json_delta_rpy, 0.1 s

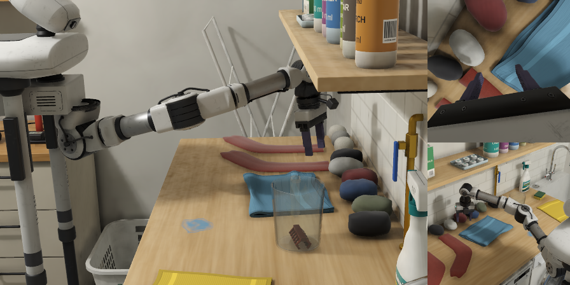R 921 15 102, 13 -3 -99, -52 -86 -4, 70. Camera 747 -1779 628, -6 96 -27, 100 6 -4

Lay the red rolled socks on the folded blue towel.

{"arm": {"position": {"x": 11.1, "y": -8.4, "z": 0.0}, "rotation": {"roll": -1.0, "pitch": -2.2, "yaw": 3.2}, "grip": 0.80}}
